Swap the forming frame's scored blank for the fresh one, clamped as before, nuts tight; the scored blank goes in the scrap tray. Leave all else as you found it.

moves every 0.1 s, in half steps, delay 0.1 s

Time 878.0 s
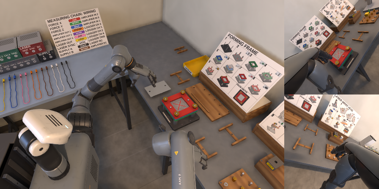C548 R543696336500600500600500508096t517487622i529606624m506607625r482607621e516654244 L498688439500600500400500493096t517513622i529394623m506393625r482393621e413704430

hold
R500494500 L500494500
R500480500e500482500 L500480500e501480502
R500462500e500464500 L500462500e501464502
R499454498e500456500 L498454499e502458501
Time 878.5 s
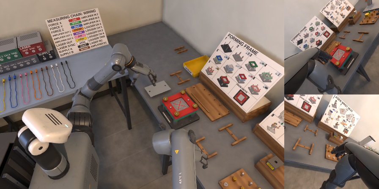C548 R543692336500600500600500508096t517487622i529606624m506607625r482607621e516652244 L498685439500600500400500493096t517513622i529394623m506393625r482393621e413703430

R498456499e500458500 L498454499e502458501
R500464500e500462500 L500464500e499462498
R500480500e502472499 L502480499e495474495
R500494500
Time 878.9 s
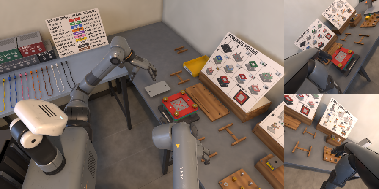C548 R543684336501600500600499508096t517487622i529606624m506607625r482607621e516643244 L498676439500600500400500493096t517513622i529394623m506393625r482393621e414694430

L500500500
hold
hold
hold
B500500502
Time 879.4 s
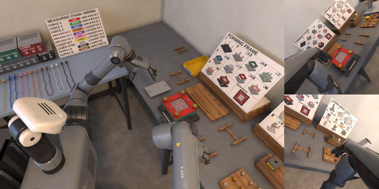C548 R543684336500600500600500508096t517487622i529606623m506607625r482607621e516641244 L498676439500600500400500493096t517513622i529394623m506393625r482393621e413692430

B500500508
B500500516
B500500525
R499500502 L497500503 B500500532
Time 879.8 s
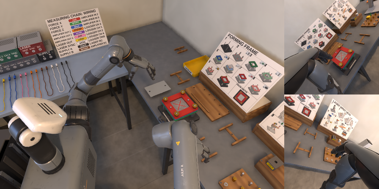C548 R543683338500600500599500510096t517487622i529606623m506607625r482607621e517641246 L495676440500600500400500490096t517513622i529394623m506393625r482393621e410692430

R499500502 B500500539
B500500546
B500500551
B500500557
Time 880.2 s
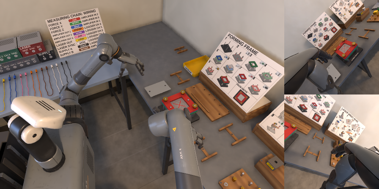C548 R539684353500600500598500522096t517487622i529606623m506607625r482607621e524641258 L479676448500600500402500479096t517513622i529394623m506393625r482393621e397692428

L498500501 B500500562
R498498501 B500500569
B500500572
R498500501 B500500576
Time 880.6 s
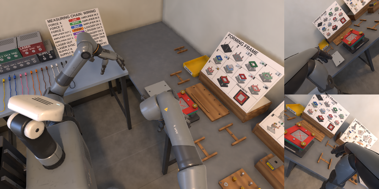C548 R528683374500600500592500539096t517487622i529606623m506607625r482607621e532641278 L452676457500600500408500461096t517513622i529394623m506393625r482393621e375692421

R500500500 B500500580
L498498499 B500500581
B500500583
B500500583
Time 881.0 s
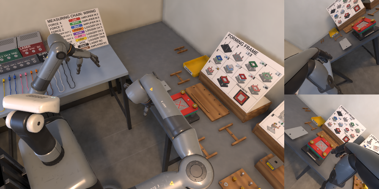C548 R510684398500600500580500560096t517487622i529606623m506607625r482607621e536641306 L417676461500600500419500441096t517513622i529394623m506393625r482393621e350692408

B500500584
B500500584
B500500583
B500500580
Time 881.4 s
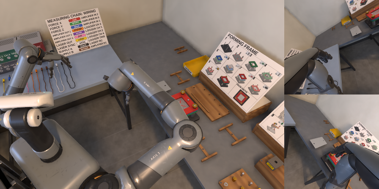C548 R485683418500600500563500578096t517487622i529606623m506607625r482607621e533641335 L379676455500600500437500423096t517513622i529394623m506393625r482393621e328692387

B500500577
B500500574
L502500499 B500500570
B500500563
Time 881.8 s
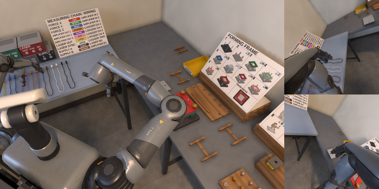C548 R458683430500600500543500590096t517487622i529606623m506607625r482607621e524641361 L346676441500600500457500410096t517513622i529394623m506393625r482393621e312692364

B500500558
B500500553
B500500547
B500500539
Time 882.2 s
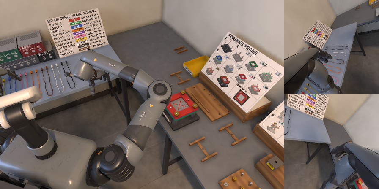C548 R435683435500600500526500597096t517487622i529606623m506607625r482607621e513641379 L324676426500600500474500404096t517513622i529394623m506393625r482393621e304693343

R502500499 L502500501 B500500531
B500500524
B500500517
R504500501 L502498501 B500500510
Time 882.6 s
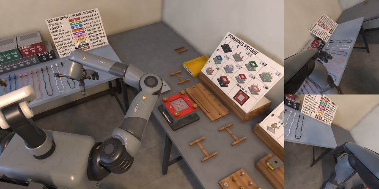C548 R423683436500600500516500599096t517487622i529606623m506607625r482607621e506641388 L312676416500600500484500401096t517513622i529394623m506393625r482393621e301692332

hold
R502500499
hold
hold
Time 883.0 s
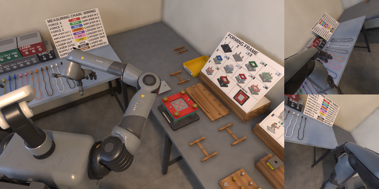C548 R421683436500600500514500599096t517487622i529606623m506607625r482607621e505641389 L311676414500600500485500401096t517513622i529394623m506393625r482393621e301692330

hold
hold
B505500501
B514500501
B525500502
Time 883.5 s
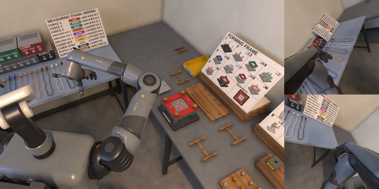C548 R421683436500600501514499599096t517487622i529606624m506607625r482607621e505641390 L311676414500600500485500401096t517513622i529394623m506393625r482393621e301692330

B535500502
B545500503
B553500504
B558500504
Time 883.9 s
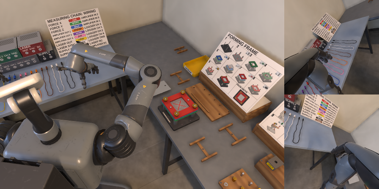C548 R422683451500600501513499599096t517487622i529606623m506607625r482607621e507641405 L312676428500600500486500401096t517513622i529394623m506393625r482393621e303692344

B563500505
B565500505
B567501505
B566501505
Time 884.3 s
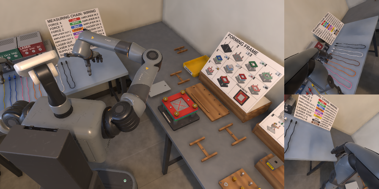C548 R424683478500600501512499599096t517487622i529606623m506607625r482607621e509641433 L314676454500600500487500401096t517513622i529394623m506393625r482393621e306692369

B562500504
B557500502
B550500503
B543500503
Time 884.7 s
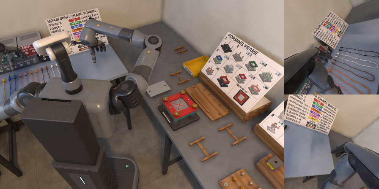C548 R426684505500600500511500599096t517487622i529606623m506607625r482607621e511641461 L316676480500600499488499401096t517513622i529394623m506393625r482393621e309692395

B532500502
B522500501
B511500501
B503500497
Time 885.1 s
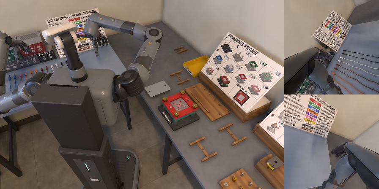C548 R426684521500600500510500599096t517487622i529606623m506607625r482607621e512641476 L317676495500600499489499401096t517513622i529394623m506393625r482393621e310692409

B500500490
B500500480
L503500503 B500500470
R505502505 B500500461
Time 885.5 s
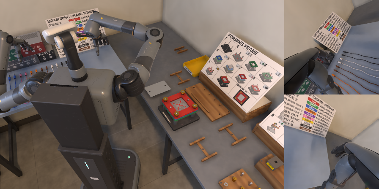C548 R429683520500600501513499599096t517487622i529606623m506607625r482607621e514641475 L319676497500600500487500401096t517513622i529394623m506393625r482393621e311692413

B500500454
L502498499 B499500447
B499500440
L502500499 B500500434
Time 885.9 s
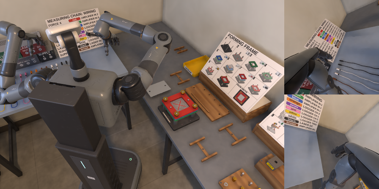C548 R447684520500600500526500597096t517487622i529606623m506607625r482607621e524641463 L335676511500600500473500404096t517513622i529394623m506393625r482393621e314692428

R502500499 B500500429
B500500424
B500500420
B500500418
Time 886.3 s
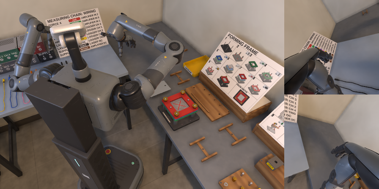C548 R473684513500600500545500589096t517487622i529606623m506607625r482607621e537641441 L361676529500600500454500411096t517513622i529394623m506393625r482393621e324692452

L502498499 B500500418
B500500418
B500500419
B500500421
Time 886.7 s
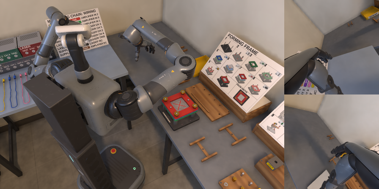C548 R500683499500600500566500575096t517487622i529606623m506607625r482607621e545641414 L397676541500600500434500425096t517513622i529394623m506393625r482393621e341692476

B500500426
L498500499 B500500431
B500500436
B500500442
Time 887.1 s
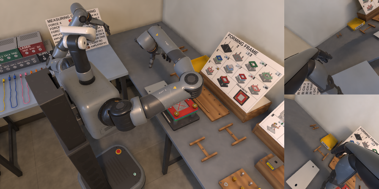C548 R523683480500600500581500558096t517487622i529606623m506607625r482607621e547641387 L431676545500600500418500442096t517513622i529394623m506393625r482393621e362692494

B500500449
B500500458
R498500501 L498500501 B500500466
L496500501 B500500475
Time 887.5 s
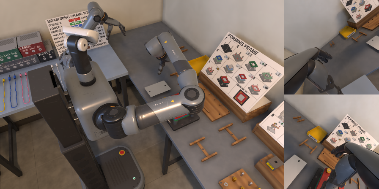C548 R535683464500600500589500545096t517487622i529606623m506607625r482607621e544641369 L455676543500600500410500456096t517513622i529394623m506393625r482393621e379692503

B500500484
R499500502 L496500501
hold
hold
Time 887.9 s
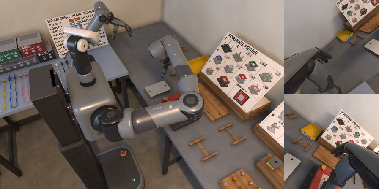C548 R538684459500600500592500540096t517487622i529606623m506607625r482607621e543641363 L462676541500600500408500461096t517513622i529394623m506393625r482393621e385692506

hold
hold
hold
hold
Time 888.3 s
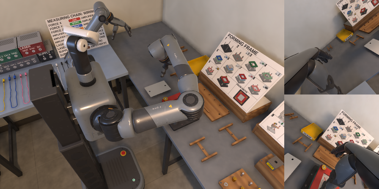C548 R538684459500600500592500540096t517487622i529606623m506607625r482607621e543641363 L462676542500600500408500461096t517513622i529394623m506393625r482393621e385692505

R496502501503500503500
R488504503506502509500
R479506508512504515500e502502491
R470506510518508522500e503504487
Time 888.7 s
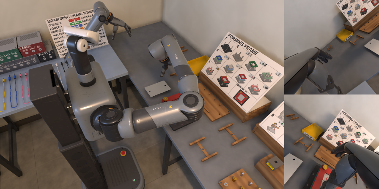C548 R537684460497600502592501540096t517487622i529606623m506607625r482607621e543642363 L462676542500600500408500460096t517513622i529394623m506393625r482393621e384692505

R462506512521510532500e504510484
R454504514525514539500e505514480
R446498516529518546500e504514478
R438492517532522556500e505516472
